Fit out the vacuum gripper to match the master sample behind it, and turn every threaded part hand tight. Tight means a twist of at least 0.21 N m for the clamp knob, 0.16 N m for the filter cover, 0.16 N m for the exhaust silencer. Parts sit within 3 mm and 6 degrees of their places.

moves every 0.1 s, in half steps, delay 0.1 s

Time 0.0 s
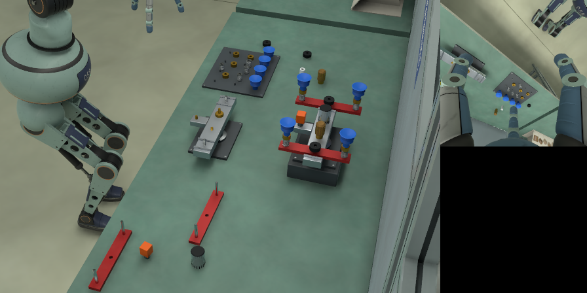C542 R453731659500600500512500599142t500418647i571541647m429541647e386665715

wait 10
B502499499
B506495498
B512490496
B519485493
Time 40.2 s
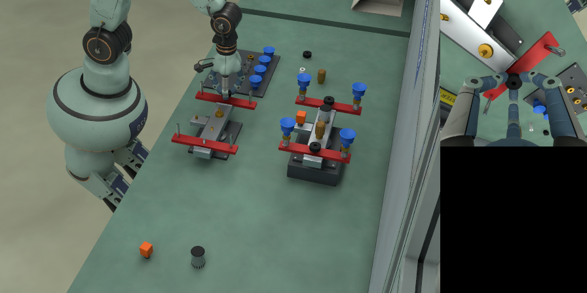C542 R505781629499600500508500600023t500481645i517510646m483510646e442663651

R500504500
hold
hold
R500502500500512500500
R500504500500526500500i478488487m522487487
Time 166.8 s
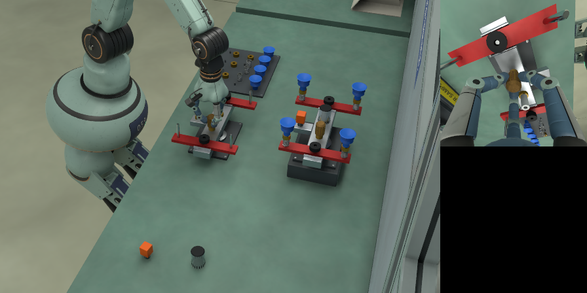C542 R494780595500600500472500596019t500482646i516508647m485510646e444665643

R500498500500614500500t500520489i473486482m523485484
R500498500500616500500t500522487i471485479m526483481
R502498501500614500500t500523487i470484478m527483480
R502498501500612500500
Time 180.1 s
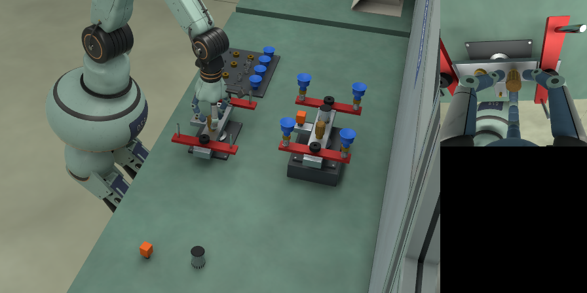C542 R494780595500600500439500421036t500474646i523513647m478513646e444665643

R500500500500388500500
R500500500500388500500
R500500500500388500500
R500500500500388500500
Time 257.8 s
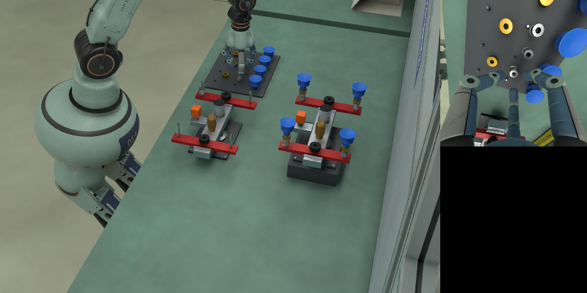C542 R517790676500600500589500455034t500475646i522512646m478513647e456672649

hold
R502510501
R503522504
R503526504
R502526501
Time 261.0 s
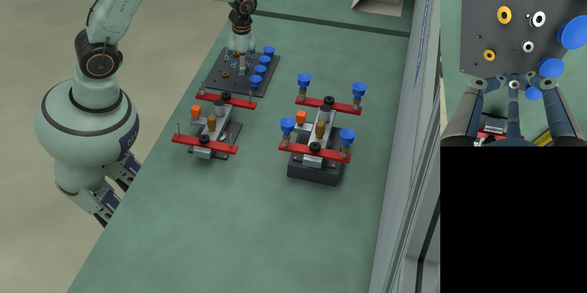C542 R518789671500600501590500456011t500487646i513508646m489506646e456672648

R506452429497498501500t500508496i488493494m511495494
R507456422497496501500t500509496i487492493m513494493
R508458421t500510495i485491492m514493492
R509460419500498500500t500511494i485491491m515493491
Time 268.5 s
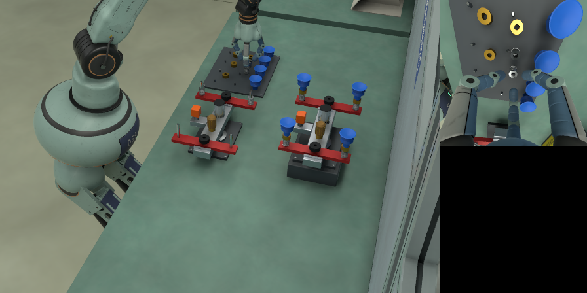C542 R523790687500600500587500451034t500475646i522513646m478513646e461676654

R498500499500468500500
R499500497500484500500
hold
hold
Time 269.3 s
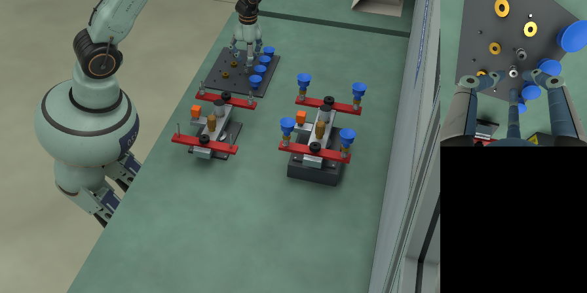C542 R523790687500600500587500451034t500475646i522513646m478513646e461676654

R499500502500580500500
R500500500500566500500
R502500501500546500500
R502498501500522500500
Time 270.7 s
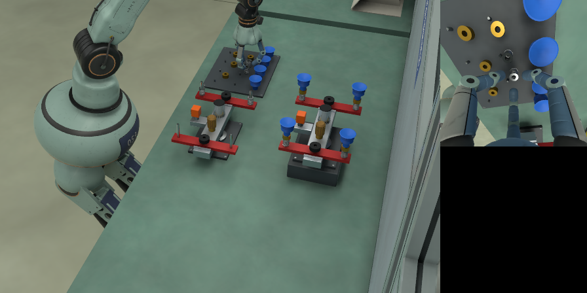C542 R523795687500600500551500414034t500475646i522513646m478513646e463677655

R500520500
R500514500
R500508500
hold
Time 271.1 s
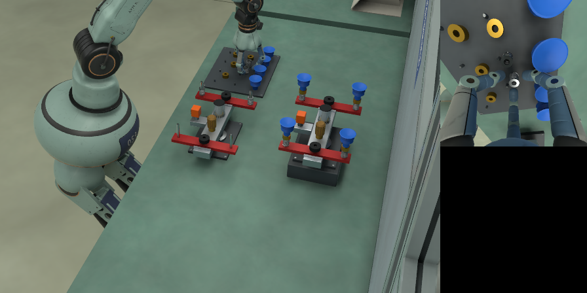C542 R523798687500600500551500414034t500475646i522513646m478513646e465679656

hold
hold
Rt500504500i496497500m503498500
R500502500
Rt500504500
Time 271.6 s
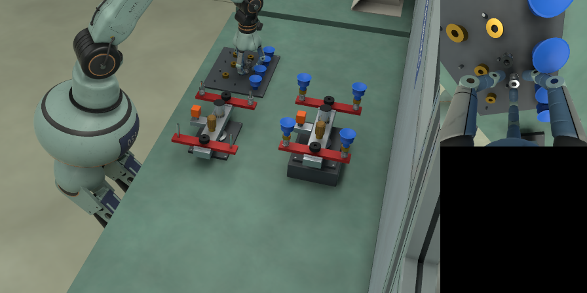C542 R523799687500600500551500414031t500477646i520512647m479512646e465679656

Rt500504500i496498500m503498500
Rt500504500i496498500m503498500
Rt500504500i496498500
Rt500504500i496498500m503498500
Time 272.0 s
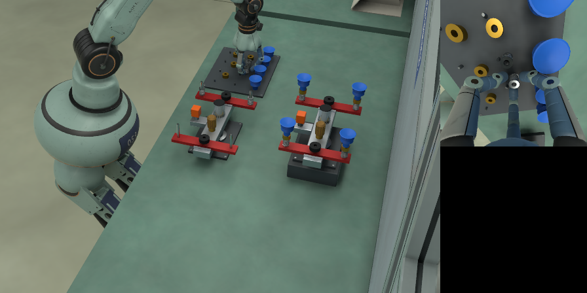C542 R523799687500600500551500414021t500482646i516509647m483510646e465679656

Rt500504500i496498500m503498500
R500502500t500504501i496497500m503498501
Rt500504501i496497500m503498501
Rt500502499i496498498m503499499
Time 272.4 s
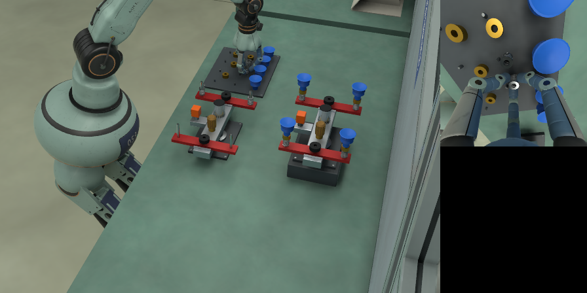C542 R523799687500600500551500414014t500486647i512507647m485508647e465679656

R501500498t500506495i490495494m509495494
R501496498t500511493i485492490m515492490
R500488500t500512493i485492490m516491490
R500474500t500511495
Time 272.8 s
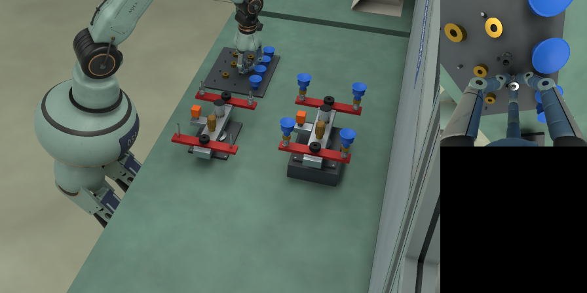C542 R523799687500600500551500414011t500487646i511506646m486508646e465679656

R498460495i486493492
R496440482
R491426466i486494492
R482422443
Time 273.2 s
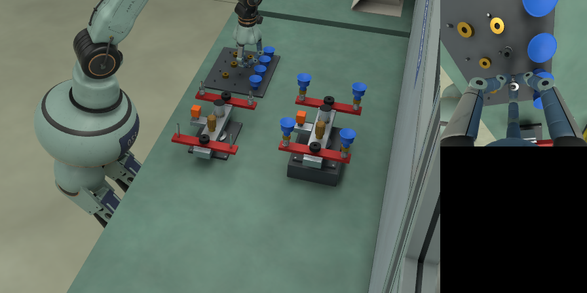C542 R522788684500600500551500414011t500487646i511505646m486508646e457673651

R475426422
R469436407
R467448399
R462460395497502501500
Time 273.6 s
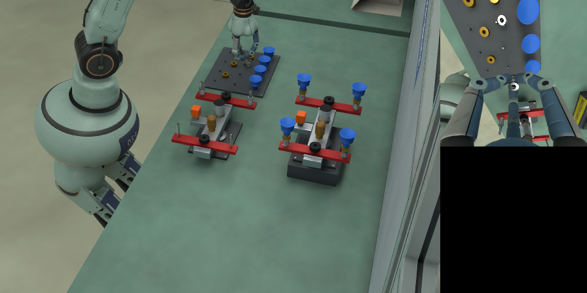C542 R517772666501600501551500414011t500487646i511506646m486508646e443665642

R456468394
R454476390
R452482389
R446486391
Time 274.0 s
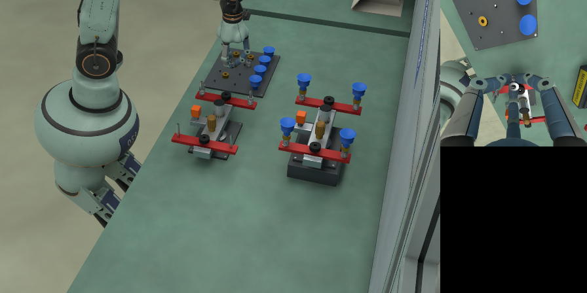C542 R509766646501600500551500414011t500487646i511506646m486508646e433662637

R443490393499502502500
R440494394i485495492
R437498395
R436502399
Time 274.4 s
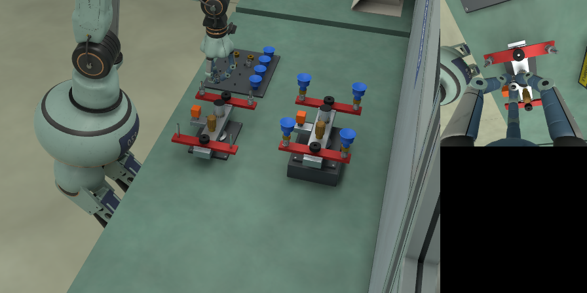C542 R495764619501600501550501413011t500487646i511506646m486508646e420659638

R432504401
R430506405
R429510407
R439512418
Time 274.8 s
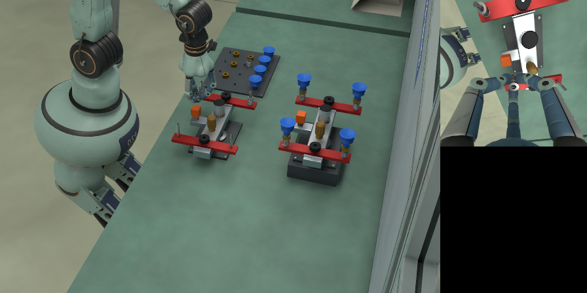C542 R481764597501600501550501413011t500488646i510506646m486507646e418659641

R451512438
R467514460497502501500
R479512475
R490510488
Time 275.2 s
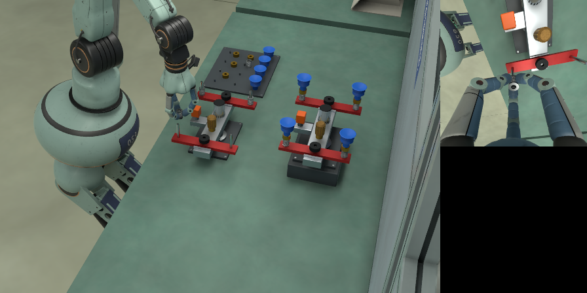C542 R471767585501600501549500413011t500488646i510506646m486507646e421659640

R497508496
hold
R500502500
hold
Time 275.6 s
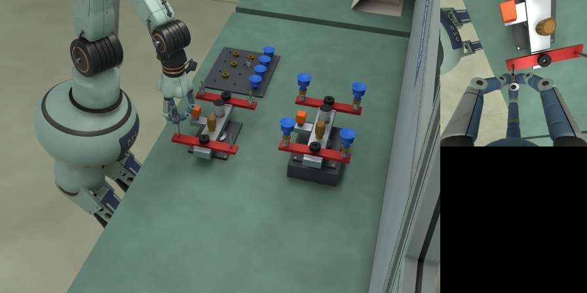C542 R471768584501600500549500413011t500488646i510506646m486507646e421660640

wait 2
R501506503
R502510505i485496493
R501510503
R500510500
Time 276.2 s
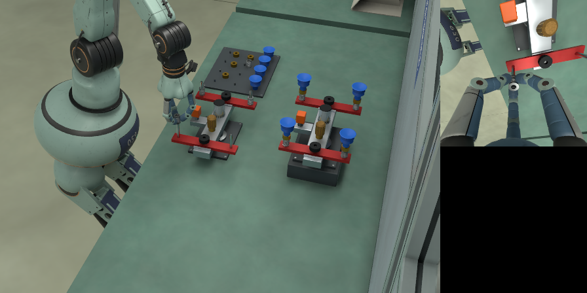C542 R471770585500600500549500413011t500488645i511507646m486508646e421660639

R500510500t499508496i487496493m514492492
R500510500t499505497i490497495m511494494
R500506500m512493493
R500502500t499506497m513493493
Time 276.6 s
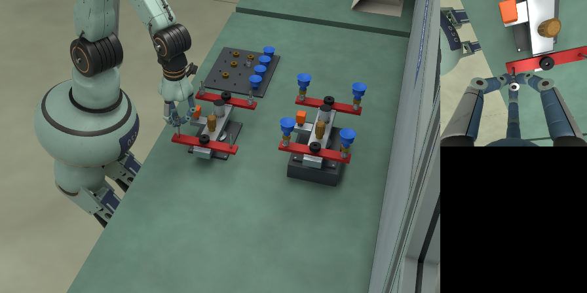C542 R471772585500600500549500413011t500487645i510507646m486508646e422660638

R500502500t499506497
hold
R500500500
hold
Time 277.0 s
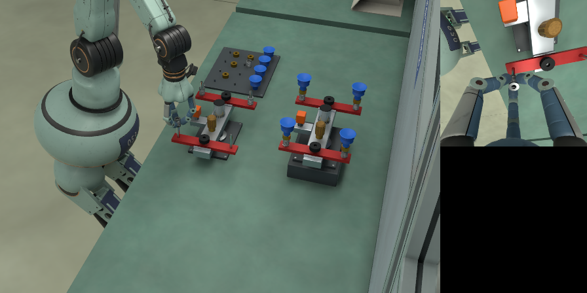C542 R471772585501600500549500413011t500487645i510507646m485507646e422660638

R500500500
R500508500
R500518500
R500524500
R500528500
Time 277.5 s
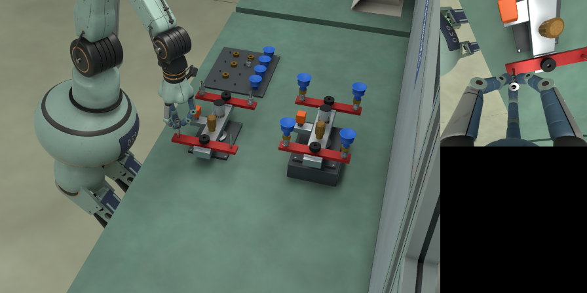C542 R471774585501600500549500413011t500487645i510507646m485507646e423660637

R500528500
R500526500t499506497i491497495m514494492
R500524500
R501518498
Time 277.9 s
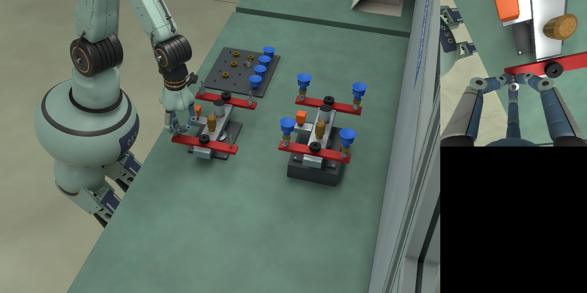C542 R471781585500600500549500413011t500487645i511507646m486508646e427661633

R501510498
R500506500
hold
hold
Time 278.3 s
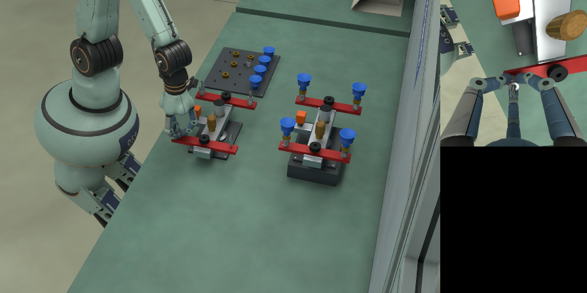C542 R471783585501600500549500413011t500487645i511506646m486508645e428661633

hold
R500498500t500503499i495499498m507497497
R500496500t500499500i499500500m501500500
R500490500t500498500i502501500m498501500
R500480500t500496500i504502500m497502500
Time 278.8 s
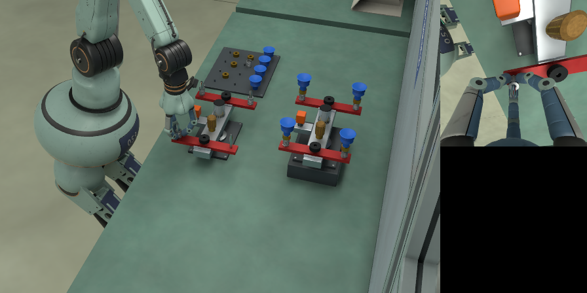C542 R471782585501600500549500413013t500486646i512506646m485508646e427661633

R500464500t500491500i509506500m493504500
R501448503t500491500i509506500m492505500
R517442520500498500500t500493501m496503501
R537442542500496500500
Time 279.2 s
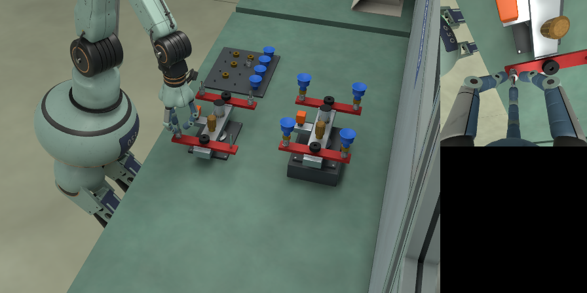C542 R471773586501600500549499413031t500477646i520511646m479512646e422660639

R557460568502494501500
R571480589502492501500
R575496598502490501500
R573506601502490501500
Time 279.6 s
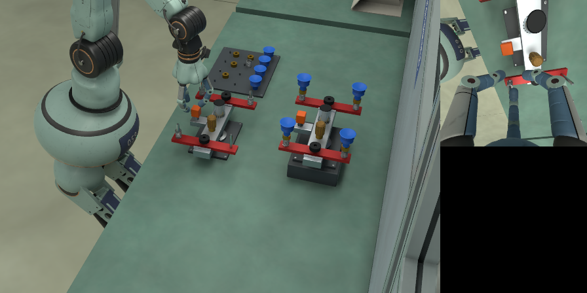C542 R484766602500600499554499416034t500475647i522513646m479513647e419659639

R572512605503490499500
R569516606502488496500
R563522609501488498500
R560524615503488499500
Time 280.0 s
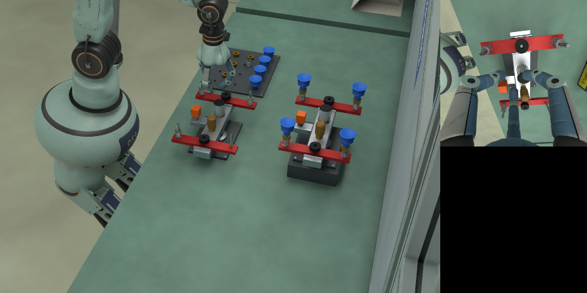C542 R498768622500600499560499420034t500475647i522513646m479513647e424660636

R558526614503486499500
R555526615503486499500
R552528617503486499500
R548532615503488499500
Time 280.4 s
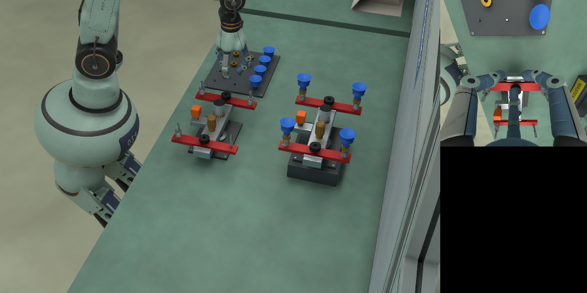C542 R510773648500600498567499426034t500475647i522513646m479513647e438663638

R547534617503488499500
R544536618503488499500
R540540618503488499500
R533542614503490499500
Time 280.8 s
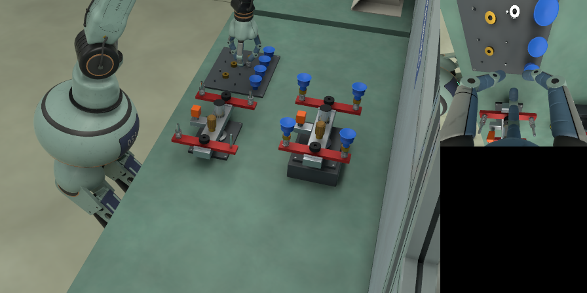C542 R521780676500600499575499434034t500475647i522513646m479513647e456672650

R524538592503492499500
R518532570503492499500
R509524543503494499500
R504520527503496499500
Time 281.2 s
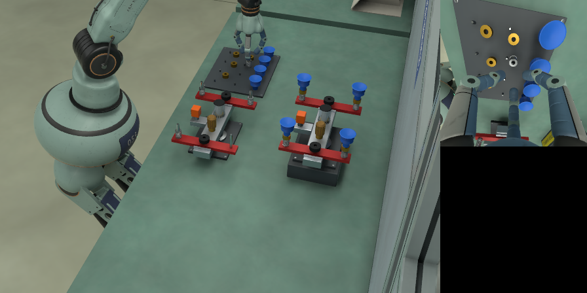C542 R525788695500600499579500438034t500475647i522513646m479513647e463678659

R502512513
R502508505
hold
hold
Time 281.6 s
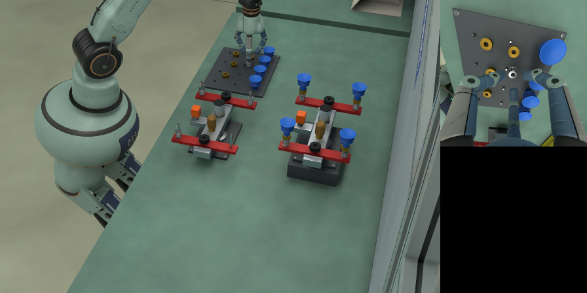C542 R526790697500600500579500439034t500475647i522513646m479513647e464679660

hold
R498496499500498500500t500502499i498499499m503498499
R498494499500496500500t500506498i494496498m507496497
R500494500500494500500t500502499i499499500m502499499
R500494500500494500500t500504499i496498499m504497498
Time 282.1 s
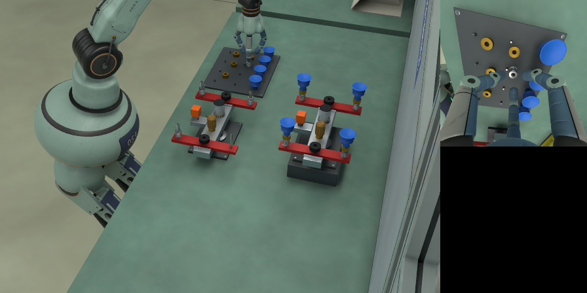C542 R526789697500600500581500441026t500478646i519511645m483510645e464679659

R500494500500492500500t500497502i502501502m496502502
R500494500500492500500t500497501
R500492500500490500500t500497501i502501501
R498492499500490500500
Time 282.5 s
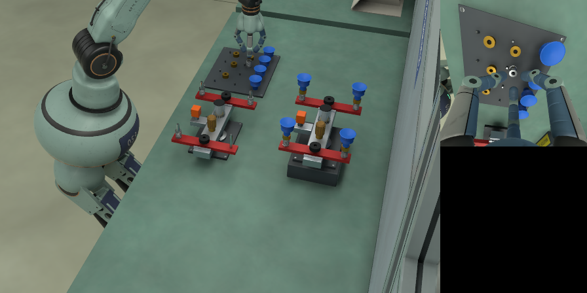C542 R526788697500600500584500445029t500477647i520511646m481511646e463678659

R498494499500490500500
R500494500500490500500
R501494498500492500500
R501494498500492500500
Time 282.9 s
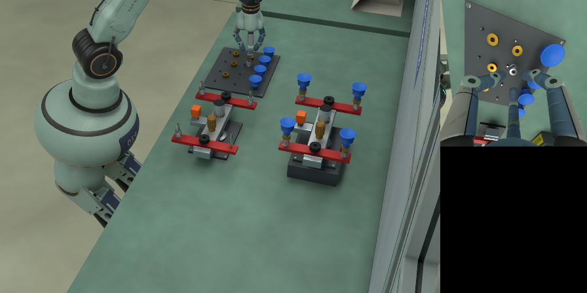C542 R526787697500600500588500452031t500476647i520512646m479512647e463678659

R500492500500492500500
R500492500500494500500
R498494499500496500500
R498494499
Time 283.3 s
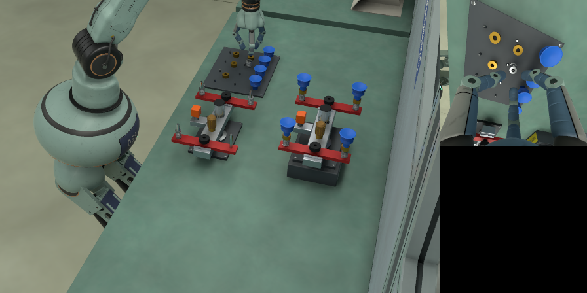C542 R526785697500600500590500457031t500476647i520512646m479512647e462677658

R500496500500498500500
hold
hold
R500510500500502500500t500501500m501499500
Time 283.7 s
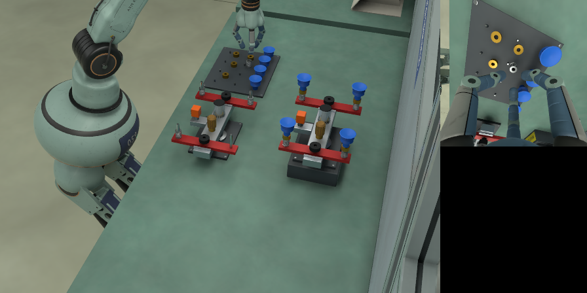C542 R525784697500600500591500458031t500476647i520512646m479512647e462677658

R500518500500506500500t500504499i495497498m506497498
R500522500500506500500t500501500i499500500m501499500
R500522500500506500500t500505498i494496497m507496497
R500522500500506500500t500500501i501501501m499501501
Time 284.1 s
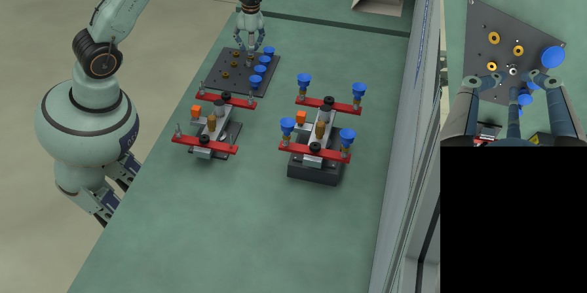C542 R525788697500600500589500455026t500478646i518511646m482510646e463678659

R500522500500506500500
R500522500t500498501
R500522500
R498524499m499500500
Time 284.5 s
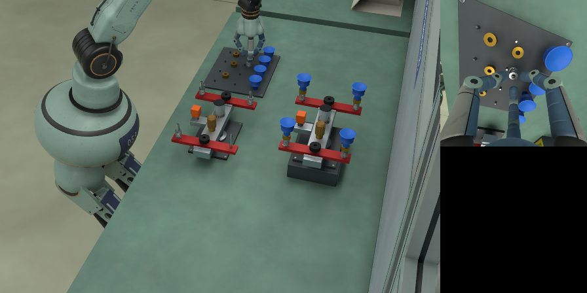C542 R526792697500600500588500452026t500479647i519511646m482511647e465679660

R498522499
R500514500
R500506500
R500502500
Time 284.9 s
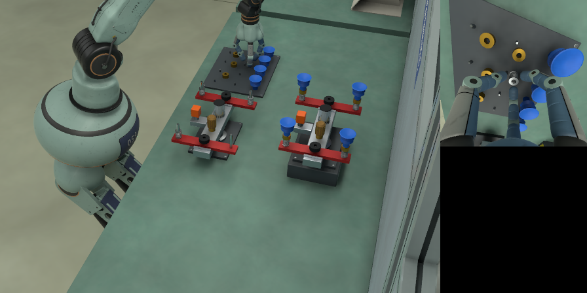C542 R525797697500600500588500452027t500478647i519511646m481511647e467681661

hold
hold
Rt500505500i496498500m504498500
hold
Rt500505500i496497500m504498500
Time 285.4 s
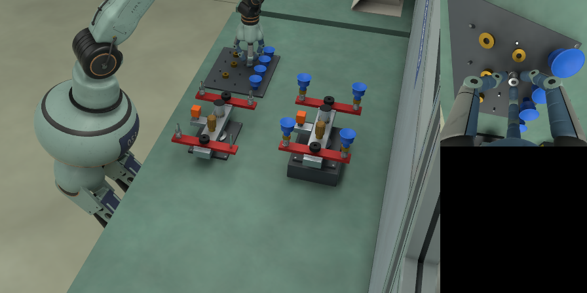C542 R525797697500600500588500452021t500482647i517510647m483510647e467681661

Rt500505500i496497500m505497500
Rt500505500i496497500
Rt500505500i496498500m505497500
Rt500502499i497499499m503498498
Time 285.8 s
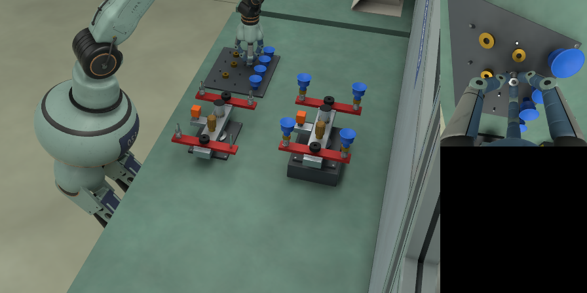C542 R525797697500600500588500452014t500486647i514508647m487508648e467681661

R500502500t500507496i491495495m510494494
Rt500511493i485491490m515491490
Rt500513493i484491490m517490490
hold
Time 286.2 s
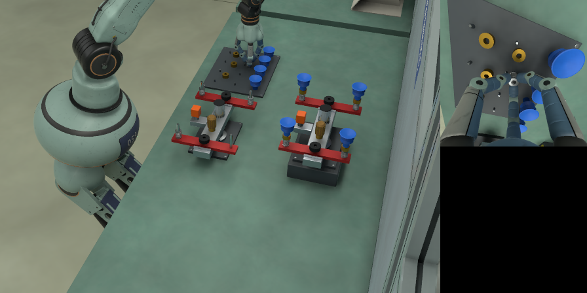C542 R525797697500600500588500452011t500487646i512507646m488507646e467681661

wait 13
R500498500
R500496500
R500490500
R500484500
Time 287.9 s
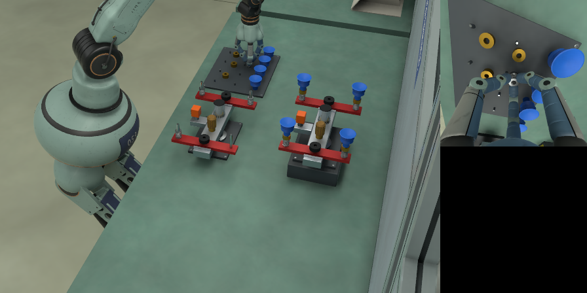C542 R525796697500600500588500452011t500487646i512507646m488507646e466681660

R500478500
R500470500
R500462500
R500456500
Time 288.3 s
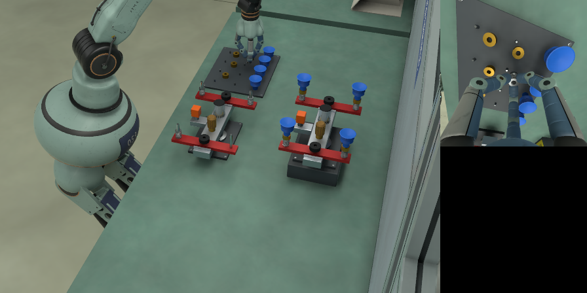C542 R525791697500600500588500452011t500487646i512507646m488507646e463678659

R500454500
R500454500
R500462500
R500472500
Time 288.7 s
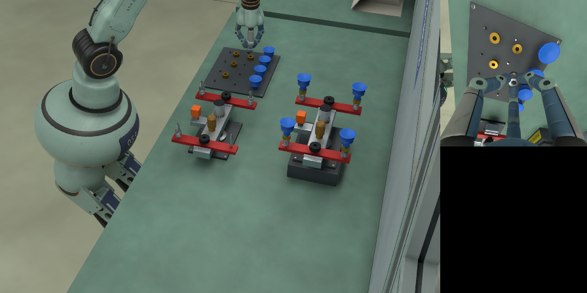C542 R525782697500600500588500452011t500487646i512507646m488507646e460676657

R500480500
R500488500
hold
hold
